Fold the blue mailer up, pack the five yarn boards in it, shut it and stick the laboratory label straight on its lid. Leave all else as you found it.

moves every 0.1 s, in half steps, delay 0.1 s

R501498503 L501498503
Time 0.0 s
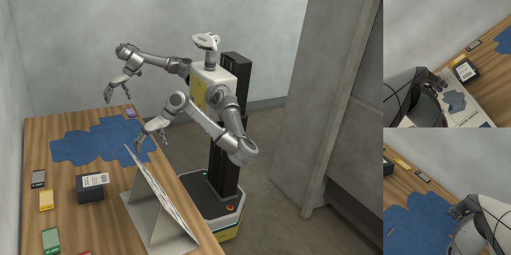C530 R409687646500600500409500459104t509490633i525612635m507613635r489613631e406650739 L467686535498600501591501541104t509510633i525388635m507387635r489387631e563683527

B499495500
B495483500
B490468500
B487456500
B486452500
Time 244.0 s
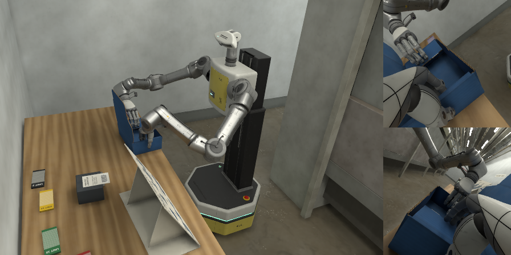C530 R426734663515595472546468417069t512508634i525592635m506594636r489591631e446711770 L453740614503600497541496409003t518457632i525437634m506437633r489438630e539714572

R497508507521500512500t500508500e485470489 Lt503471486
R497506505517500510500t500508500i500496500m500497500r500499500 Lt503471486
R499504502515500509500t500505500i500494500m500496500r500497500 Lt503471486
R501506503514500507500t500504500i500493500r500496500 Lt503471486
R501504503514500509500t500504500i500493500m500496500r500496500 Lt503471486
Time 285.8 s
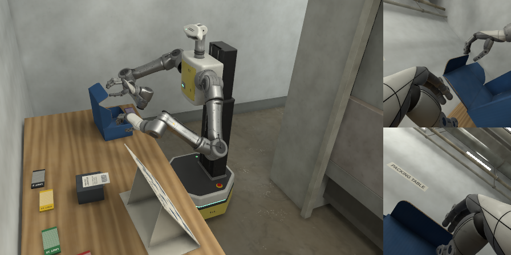C530 R392689677413525458478403489039t514523634i525579635m506577635r489579631e397706777 L422712618436567537559574468034t515474634i525424636m506424635r489424631e543734604

R533502533511502476500t498489500i500509500m500510500r499508500e518540504 L547484465498486495500
R530508534511502476500t498489500i500510500m500509500r500510500e526554501 L547482467498486495500
R529508533511502476500t499492500i500508500m500507500r500508500e529558498 L546478468497486496500
R523512535512502475500t499496500e533558496 L545478466498484495500
R521514534512502475500t500500499e534556494 L543478465496484494500
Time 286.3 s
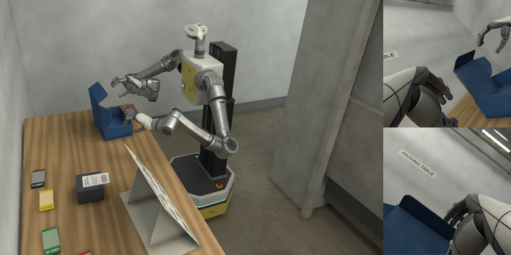C530 R400692686421548462456412479069t512507634i525592635m506593635r488593631e401716778 L434707608435571527566571475034t515474634i525424636m506424635r489424631e557730603

R517518534511502476500t500501500e536554495 L541478464496486494500
R511520534511502476500e538554494 L541476464498486495500
R505522531511502476500e542552495 L540476466498486495500
R502522528511502481500e542548495 L537478469498488495500
R500520524509502485500e535540496 L530480474497490496500
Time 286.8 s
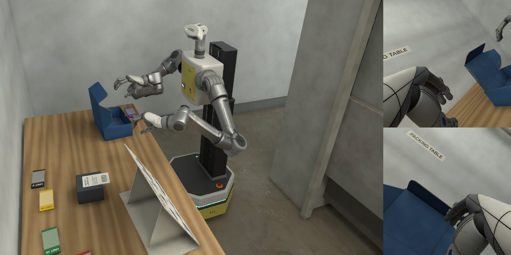C530 R404697693433567468439426472069t512508634i525593635m506593635r488594631e411730776 L444702598435574518572567483034t515474634i525424636m506424635r489424631e568724602

R498516519506502487500e526530497 L522486482499492497500
R499510513503502493500e517516497 L511490490
L505496498498498499500
R501500503 L502498501
hold
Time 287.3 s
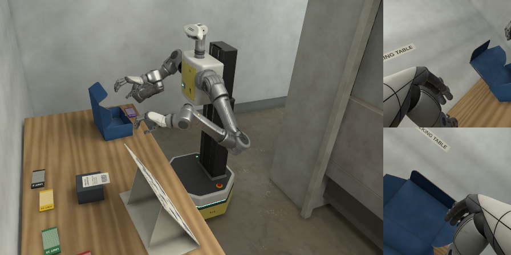C530 R404701697439575473432433469069t512508634i525593635m506593635r488594631e417737776 L449700593436576513574565486034t515474634i525424636m506424635r489424631e571721602

hold
hold
R501498503
R500498504 L500496504
hold
L500498504
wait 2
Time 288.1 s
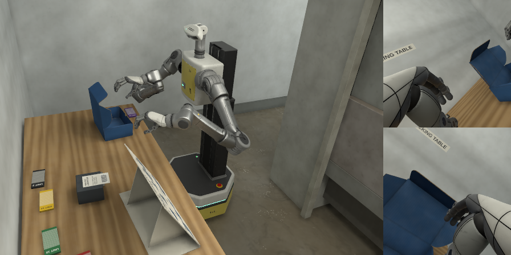C530 R404701697439575473432433469069t512508634i525593635m506593635r488594631e417737776 L449700593436576513574565486034t515474634i525424636m506424635r489424631e571721602

R501498503 L501496503
R501492503 L501490503
R501482503e500484500 L501482503e498484499
R501472503e501472503 L501472503e499472502
R501462503e503462504 L503462504e499462502
R503456504e500458500 L503454504e498458499
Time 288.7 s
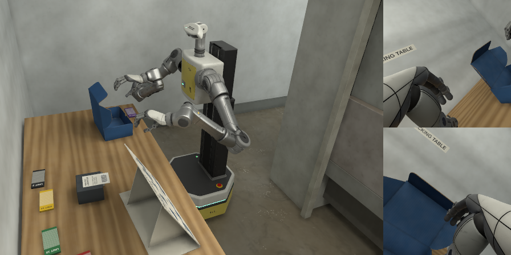C530 R403698697439574473432433469069t512508634i525593635m506593635r488594631e417734776 L449696593436576513574565486034t515474634i525424636m506424635r489424631e571718602

R501446503e496452494 L501446503e495452496
R501446503e497452492 L501444503e496450494
R501452503e499456497 L501450503e497454496
R501456503e500456500 L501454503e498458499
R501454503e500456500 L501456503e498458499
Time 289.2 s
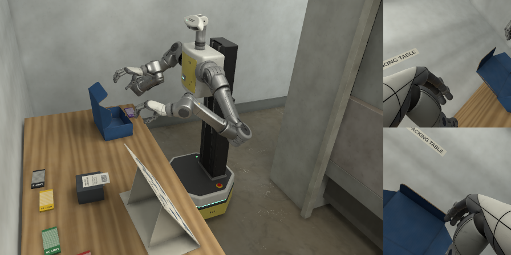C530 R404685697439575473432433469069t512508634i525593635m506593635r488594631e416722775 L449684593436576513574565486034t515474634i525424636m506424635r489424631e571706601

R501454503e500456500 L501454503e498456499
R501454503e500456500 L501454503e498456499
R501456503e501458503 L501454503e498458499
R501456503e499456502 L501454503e498458499
R501454503e498456499 L501452503e498456499
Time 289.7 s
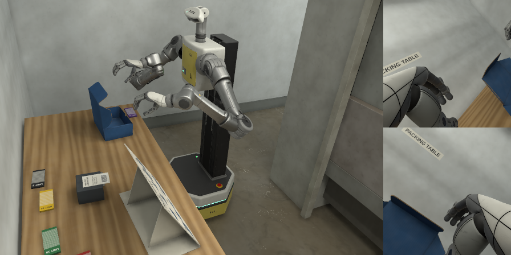C530 R404674697439575473432433469069t512508634i525593635m506593635r488594631e416710775 L449672593436576513574565486034t515474634i525424636m506424635r489424631e571694601

R500456504e500458500 L500456504e498458499
R503458504e501460503 L500460504e497460501
R503454504e500456500 L503454504e498458499
R501452503e498456499 L503452504e498456499
R501456503e500458500 L501454503e498456499
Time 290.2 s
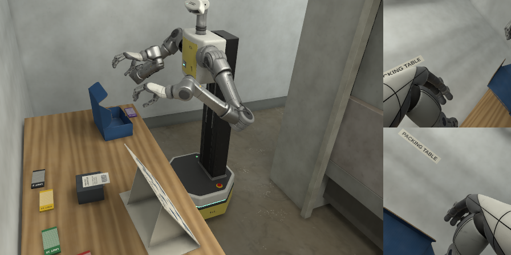C530 R404662697439574473432433469069t512508634i525593635m506593635r488594631e416699775 L449661594436576513574565486034t515474634i525424636m506424635r489424631e571683601

R501458503e501458503 L501458503e498458499
R501458503e501458503 L501456503e498458499
R501458503e501458503 L501456503e497458501
R503456504e499456502 L501454503e496456498
R502454505e500456500 L503454504e498456499
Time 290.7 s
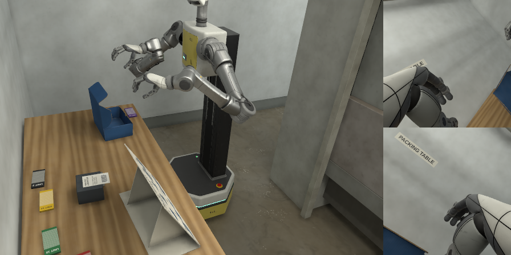C530 R403651697439574473432433469069t512508634i525593635m506593635r488594631e416688775 L449650593436576513574565486034t515474634i525424636m506424635r489424631e571672601

R500458504e501458503 L502458505e497460501
R501466503e505462509 L500466504e498464504
R501478503e503474508 L501476503e498474504
Re500488504 L501486503e497488501
R501496503 Le496498498
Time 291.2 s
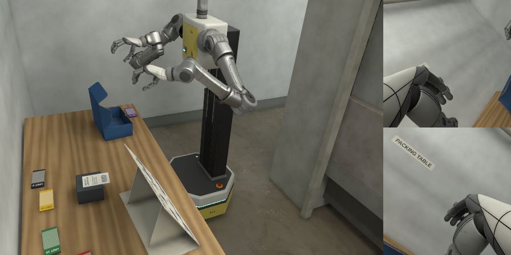C530 R404642697439574473432433469069t512508634i525593635m506593635r488594631e417678776 L449640593436576513574565486034t515474634i525424636m506424635r489424631e571662602

hold
hold
hold
R502514510502500496500e521522503
R504534515503500493500e545546508
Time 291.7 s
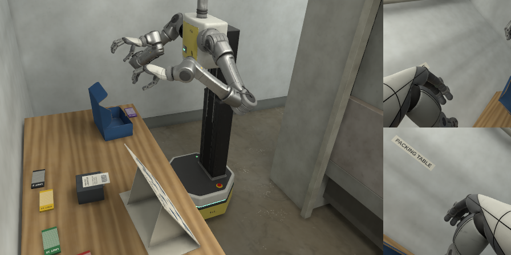C530 R403642697439575473432433469069t512508634i525593635m506593635r488594631e417677776 L448640593436576513574565486034t515474634i525424636m506424635r489424631e571662602

R506552520504500486500e568562514
R506564525505500485500e585568518
R505570527508500484500e593568519
R502572528508502484500e592560521
R502572528508502484500e573540532
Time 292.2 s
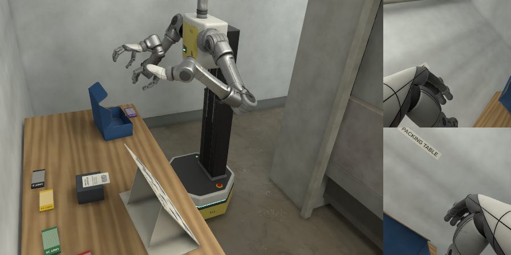C530 R405656702448582477425443465069t512508634i525593635m506593635r488594631e435693780 L449640594436576513574565486034t515474634i525424636m506424635r489424631e571662602

R503574526508500484500e550526543
R502574528508500484500e536518546
R502574525507500481500e532514544
R504574524507500481500e531512541
R505576522508500484500e531510541
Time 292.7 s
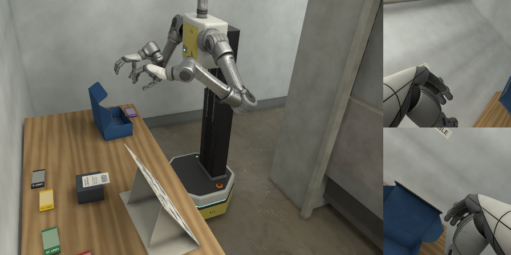C530 R406676708462591483417459462069t512508634i525593635m506593635r488594631e449700791 L448640594436576513574565486034t515474634i525424636m506424635r489424631e571662602

R505576522507500486500e531508541
R504574524507500486500e531506541
R505576527507502486500e531504541
R508576526506502487500
R507576523504500486500
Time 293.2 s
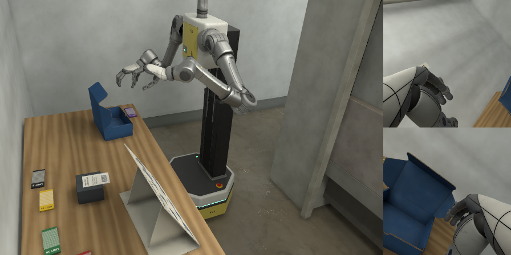C530 R407694713474596489413472460069t512508634i525593635m506593635r488594631e458702802 L449640593436576513574565486034t515474634i525424636m506424635r489424631e571662602

R505578522504500486500
R504576524505500489500
R502574523505500489500e517498530
R502574523506500487500e510496527
R503574521506502487500e512498521
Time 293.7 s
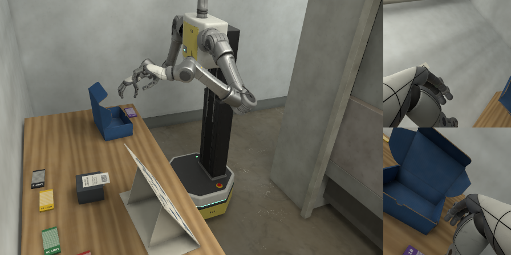C530 R409717720487599494410486460069t512508634i525593635m506593635r488594631e465703811 L449640593436576513574565486034t515474634i525424636m506424635r489424631e571662602

R502568519505502489500
R502560514502500490500
R503548512502500492500
R503534512503500495500
R502516510
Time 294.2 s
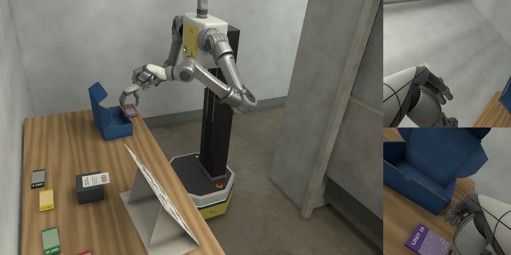C530 R410735724497600498408496460069t512508634i525593635m506593635r488594631e469702815 L449640593436576513574565486034t515474634i525424636m506424635r489424631e571662602

hold
hold
hold
R502504501
R502510501
R499516502
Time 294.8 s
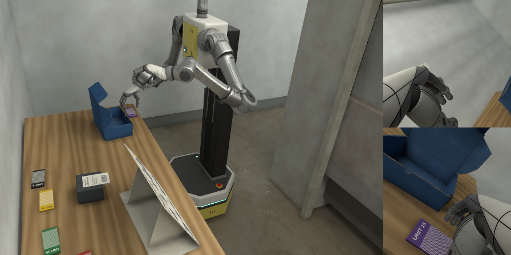C530 R410737725498600499408498460069t512508634i525593635m506593635r488594631e469702815 L449640593436576513574565486034t515474634i525424636m506424635r489424631e571662602

R499520502
R499522502
R499522502
R498520504
R500516504
